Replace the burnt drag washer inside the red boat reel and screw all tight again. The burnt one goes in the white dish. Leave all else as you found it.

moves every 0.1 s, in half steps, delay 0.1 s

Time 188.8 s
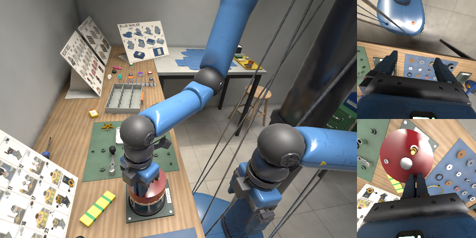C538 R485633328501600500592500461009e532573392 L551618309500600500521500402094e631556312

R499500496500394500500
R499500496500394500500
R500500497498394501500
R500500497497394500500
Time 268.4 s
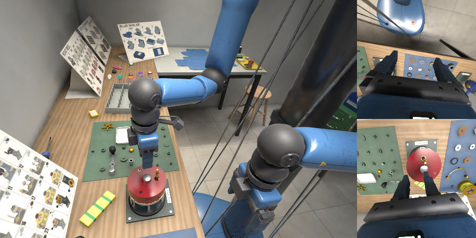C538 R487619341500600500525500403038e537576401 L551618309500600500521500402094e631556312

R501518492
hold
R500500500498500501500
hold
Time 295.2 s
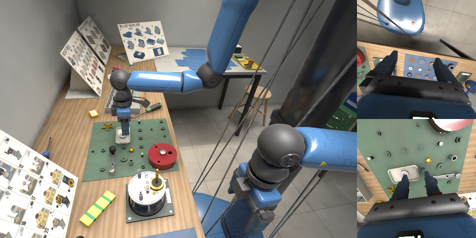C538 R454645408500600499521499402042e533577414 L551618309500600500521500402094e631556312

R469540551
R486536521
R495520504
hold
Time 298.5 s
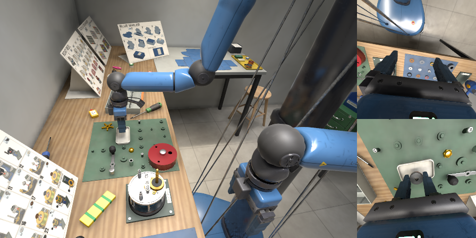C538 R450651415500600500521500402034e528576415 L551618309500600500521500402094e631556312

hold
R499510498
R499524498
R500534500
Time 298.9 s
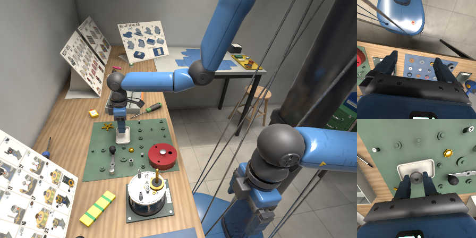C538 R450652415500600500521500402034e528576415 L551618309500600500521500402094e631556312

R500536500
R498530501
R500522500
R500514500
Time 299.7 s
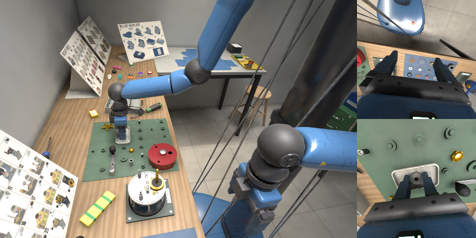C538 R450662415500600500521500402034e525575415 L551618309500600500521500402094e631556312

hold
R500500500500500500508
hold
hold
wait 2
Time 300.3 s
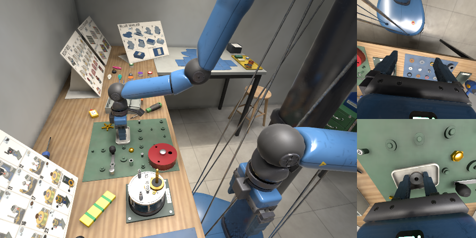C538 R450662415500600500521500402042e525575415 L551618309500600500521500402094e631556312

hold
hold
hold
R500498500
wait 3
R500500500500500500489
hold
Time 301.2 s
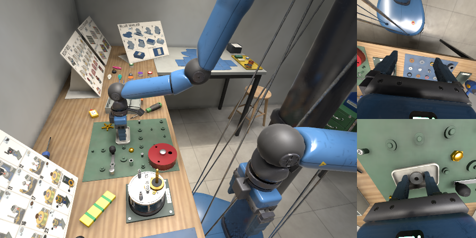C538 R450662415500600500521500402042e525575415 L551618309500600500521500402094e631556312

hold
hold
hold
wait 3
R500456500
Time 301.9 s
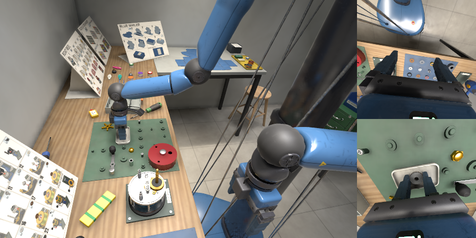C538 R450662415500600500521500402034e525575415 L551618309500600500521500402094e631556312

R500418500
R503440500
R503480500
hold
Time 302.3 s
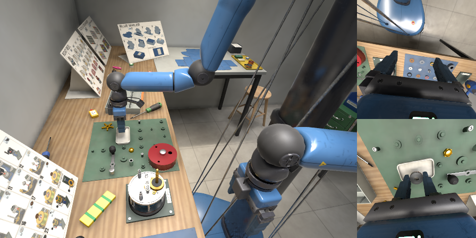C538 R450650415500600500521500402034e528576415 L551618309500600500521500402094e631556312

hold
hold
hold
hold
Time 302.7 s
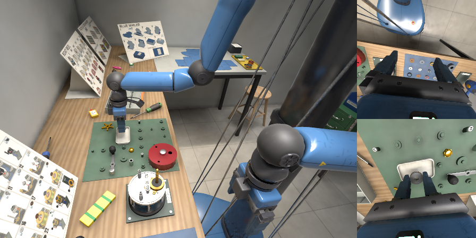C538 R450650415500600500521500402034e528576415 L551618309500600500521500402094e631556312

R502510499
R500524500
R500534500
R500536500
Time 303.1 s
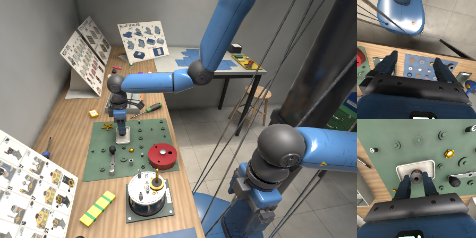C538 R450654415500600500521500402034e527576415 L551618309500600500521500402094e631556312

R500530500
R500522500
R500516500
R500512500
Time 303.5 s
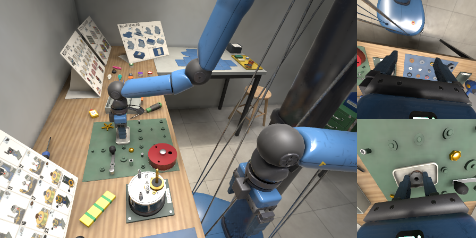C538 R450660415500600500521500402034e525575415 L551618309500600500521500402094e631556312

hold
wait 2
R500500500500500500508
hold
hold
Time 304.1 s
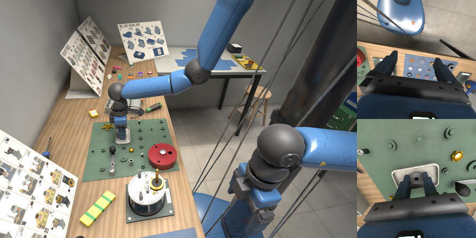C538 R450662415500600500521500402034e525575415 L551618309500600500521500402094e631556312

hold
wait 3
R500498500
hold
hold
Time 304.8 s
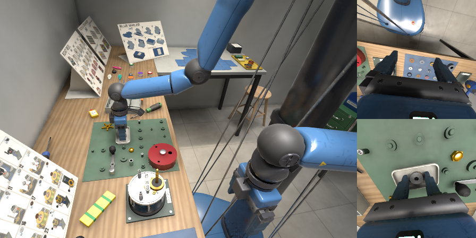C538 R450662415500600500521500402042e525575415 L551618309500600500521500402094e631556312

hold
R500500500500500500489
hold
hold
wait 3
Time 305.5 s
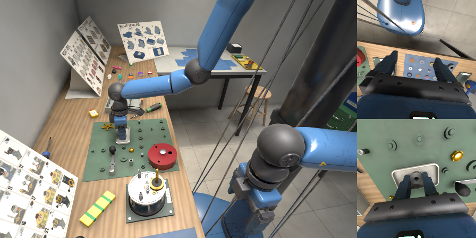C538 R450662415500600500521500402034e525575415 L551618309500600500521500402094e631556312

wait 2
R500456500
R500420500
R502440499
hold
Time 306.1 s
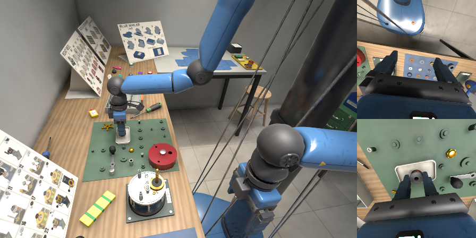C538 R449653415500600500521500402034e528576415 L551618309500600500521500402094e631556312

hold
R500500500
hold
hold
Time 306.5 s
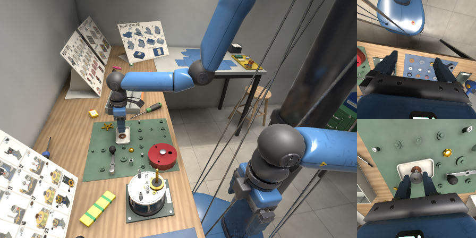C538 R450650414500600500521500402034e528576415 L551618309500600500521500402094e631556312

R505480496
R508462488
R519462467
R532468444
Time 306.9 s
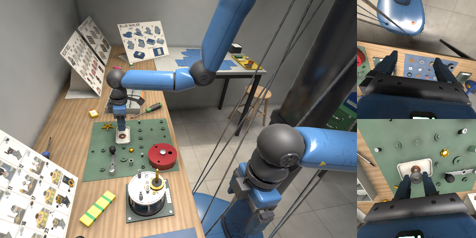C538 R451646413500600500521500402034e530576415 L551618309500600500521500402094e631556312

R544470430
R549468420
R551468416
R550468415
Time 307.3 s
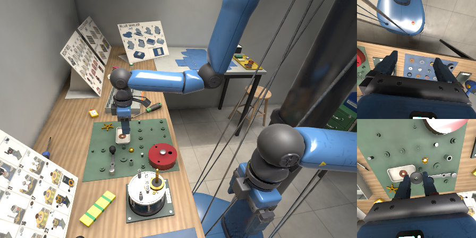C538 R461638396500600500521500402034e540578413 L551618309500600500521500402094e631556312

R550468415
R551468416
R552468415
R551468413
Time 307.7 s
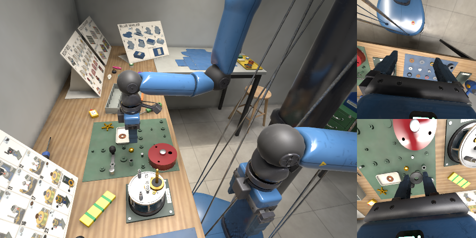C538 R472631378500600501521501402034e544578413 L551618309500600500521500402094e631556312

R550468415
R550466415
R551466413
R550468415
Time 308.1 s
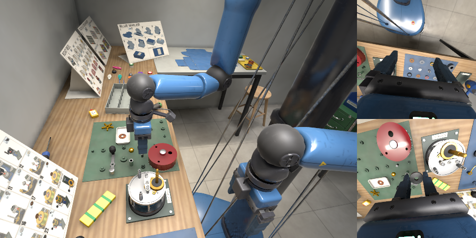C538 R482625362500600501521501402034e544578411 L551618309500600500521500402094e631556312

R548472416
R545480421
R529502446
R514520476
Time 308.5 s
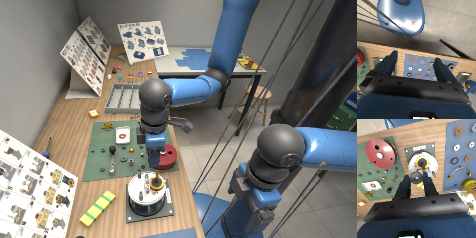C538 R493619344499600501521501402034e541577405 L551618309500600500521500402094e631556312

R504516492
hold
R500500500
hold
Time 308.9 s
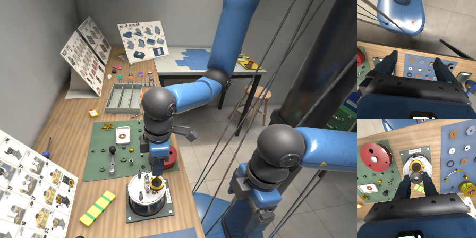C538 R495622340500600500521500402034e541577404 L551618309500600500521500402094e631556312

R500502500
R502506499
R503512500
R501518502
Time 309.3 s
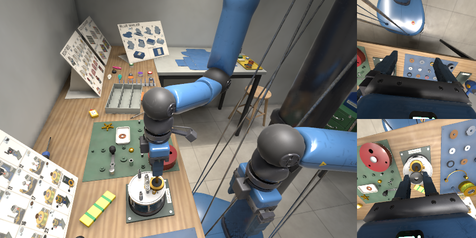C538 R495622340500600500521500402034e541577404 L551618309500600500521500402094e631556312

R501522502
R500526500
R500528500
R500532500
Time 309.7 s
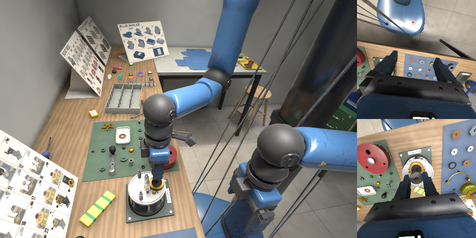C538 R495627340500600500521500402034e541577405 L551618309500600500521500402094e631556312

R500540500
R500544500
R500538500
R500526500
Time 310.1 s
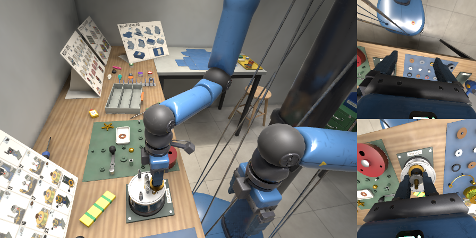C538 R495635341500600500521500402034e541577405 L551618309500600500521500402094e631556312

R500514500
R500506500
hold
hold
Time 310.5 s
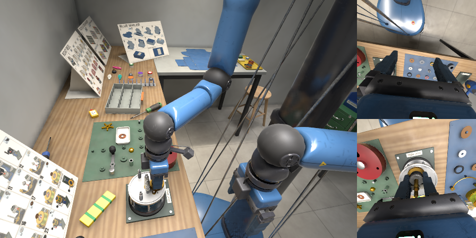C538 R495639340500600500521500402033e541577405 L551618309500600500521500402094e631556312

hold
R500500500500500500509
hold
hold
hold
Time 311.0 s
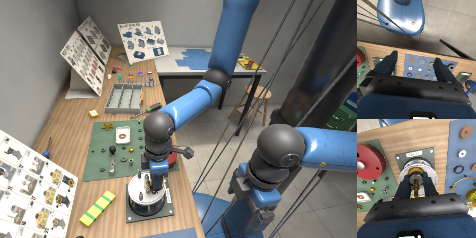C538 R495639340500600500521500402033e542577406 L551618309500600500521500402094e631556312

hold
hold
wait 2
R500480500
R500458500
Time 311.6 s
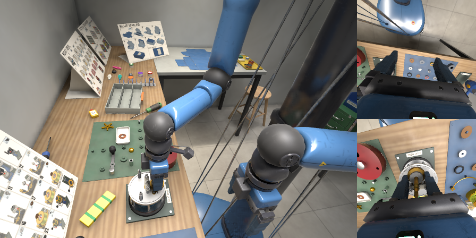C538 R495639341500600500521500402042e542577406 L551618309500600500521500402094e631556312

R500446500
R500440500
R500436500
R499440506
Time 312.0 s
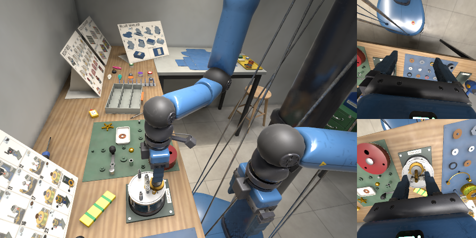C538 R495626341500600500521500402042e541577405 L551618309500600500521500402094e631556312

R502458524
R503482546500500500496
R505514565
R505538577
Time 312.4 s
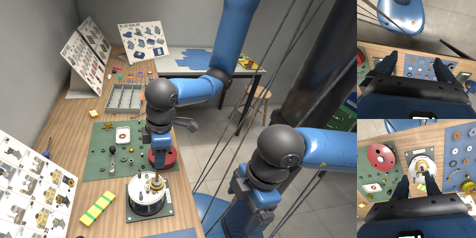C538 R496619347500600500521500402042e543578408 L551618309500600500521500402094e631556312

R506550585502500499506
R506552587
R506552587
R504552586
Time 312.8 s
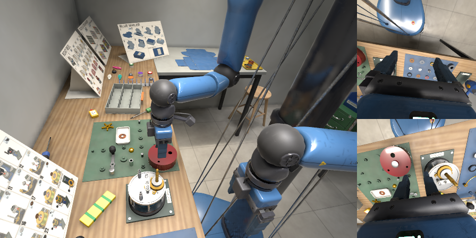C538 R497630366501600500521500402038e553578420 L551618309500600500521500402094e631556312

R505552583
R506554575
R503548546
R501536517
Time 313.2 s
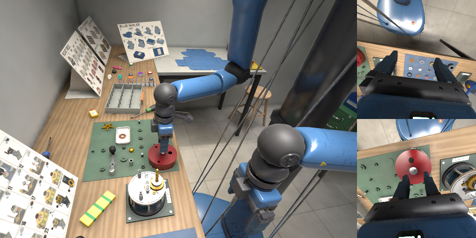C538 R498642383501600500521500402038e564576425 L551618309500600500521500402094e631556312

R501520504
hold
hold
hold
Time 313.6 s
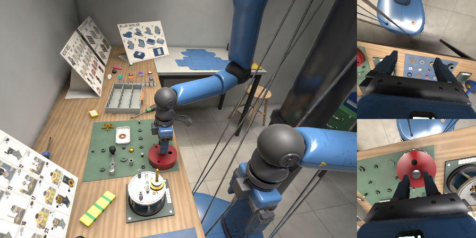C538 R498646384501600500521500402038e565576425 L551618309500600500521500402094e631556312

R500514500498502501500
R500528500
R500528500
R499520498
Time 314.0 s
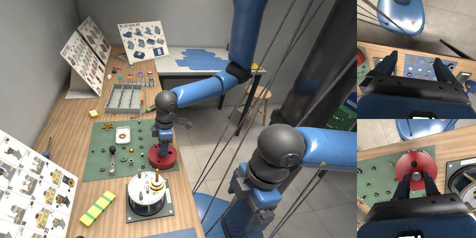C538 R498650384500600500520500402038e565576425 L551618309500600500521500402094e631556312

R500518500
R500514500
R500508500
hold
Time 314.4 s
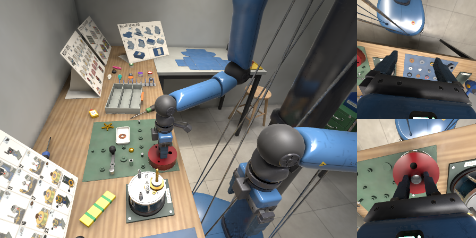C538 R498653384500600500520500402038e564576425 L551618309500600500521500402094e631556312

hold
R500500500500500500462
hold
hold
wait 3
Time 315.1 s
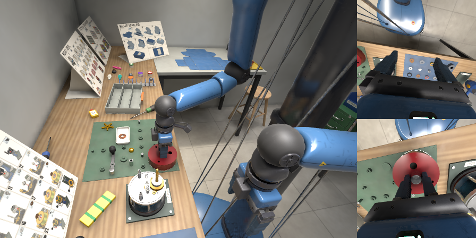C538 R498654384500600500520500402026e564576425 L551618309500600500521500402094e631556312

hold
hold
R500478500
R500456500
R500444500
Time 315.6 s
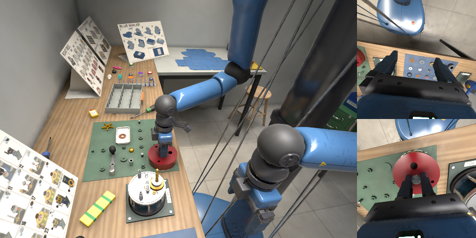C538 R498652384500600500520500402025e565576425 L551618309500600500521500402094e631556312

R498438497
R493436488
R487438480
R480444472
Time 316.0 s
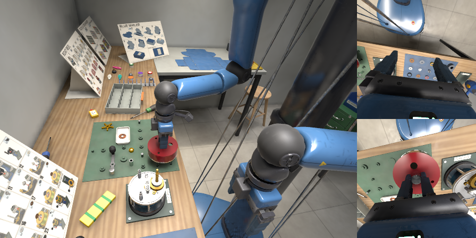C538 R497639383500600500520500402025e565576426 L551618309500600500521500402094e631556312

R476450463
R467446449
R459440438
R455438434
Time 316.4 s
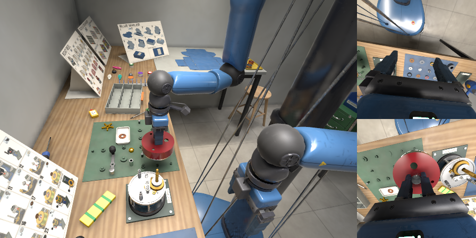C538 R490625373500600500520500402025e553578418 L551618309500600500521500402094e631556312

R457438430
R471448418
R487460410
R509474406
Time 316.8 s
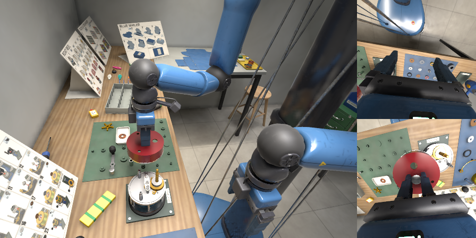C538 R483614359500600500520500402025e541577409 L551618309500600500521500402094e631556312

R526488410
R524502437
R514512466
R506510488
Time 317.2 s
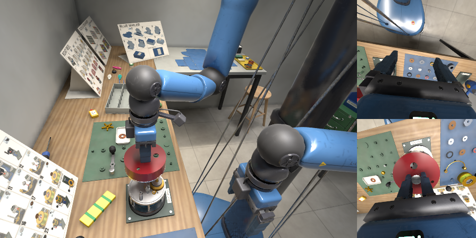C538 R487611341500600500520500402025e535576399 L551618309500600500521500402094e631556312

hold
R500500500
hold
hold
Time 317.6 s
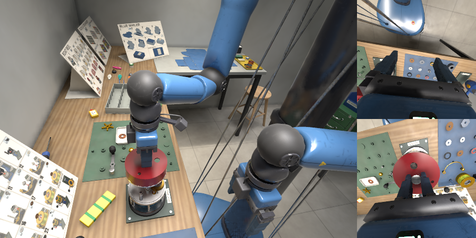C538 R487612339500600500520500402025e535576399 L551618309500600500521500402094e631556312

R503504500
R503510500
R501516502
R500518500
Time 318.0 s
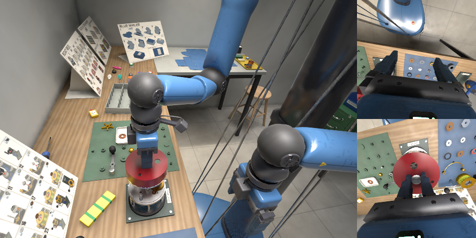C538 R488614339500600500520500402025e536576400 L551618309500600500521500402094e631556312

R500520500
R500524500
R500526500
R500530500
